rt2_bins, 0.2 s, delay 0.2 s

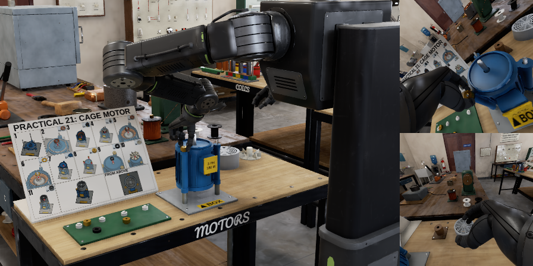R 526 -224 1022, 23 67 -71, 95 -32 0, 35, tips 13 15 104, 20 63 105, 5 63 105, -8 34 56, -18 33 50. L 455 130 951, 0 0 -100, -99 -13 0, 8, tips 12 -25 104, 14 -53 105, 6 -37 59, -8 -34 53, -18 -34 48. Base. Camera -796 942 1412, 79 -55 -27, -57 -82 -1

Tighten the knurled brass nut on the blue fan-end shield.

0 128 128 128 128 128 128 145 128 128 128 128 128 128 128 128 128 128 128 128 128 128 128 128 128 128 128 128 128 211 130 128 128 126 128 128 128 128 128 128 128 128 128 128 128 128 128 128
